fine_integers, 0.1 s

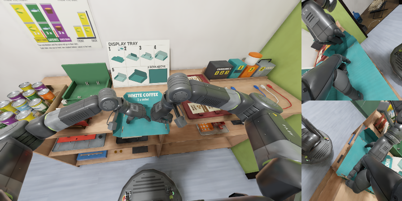R 346 -96 70, 7 -40 -91, 9 92 -39, 1, tips 15 23 124, 20 33 118, 6 45 63, -10 43 56, -22 42 50. L 394 27 13, 11 -1 -99, -3 100 -1, 71, tips 15 13 122, 15 -103 124, 7 -43 74, -10 -40 66, -21 -39 60. Base. Head -5 44. Camera 107 -7 495, 67 -6 -74, -9 -100 1
34563,-9642,6969,1086,29890,-6168,115,1527,2285,12360,1991,3322,11819,638,4477,6281,-1004,4288,5567,-2210,4205,5047,39362,2694,1338,-421,30332,-124,7135,1543,1323,12172,1518,-10302,12435,659,-4323,7426,-987,-4016,6581,-2130,-3861,5992,0,0,0,-859,7671

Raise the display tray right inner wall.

34573,-9862,6363,1166,29593,-7342,0,1829,5093,11391,2307,1876,10781,640,4485,6284,-1016,4310,5557,-2174,4206,5037,39290,2881,371,-469,30404,-73,5619,1768,841,12270,1605,-9118,12747,658,-4324,7437,-993,-4015,6534,-2106,-3859,6002,4,-6,-1,-863,7671
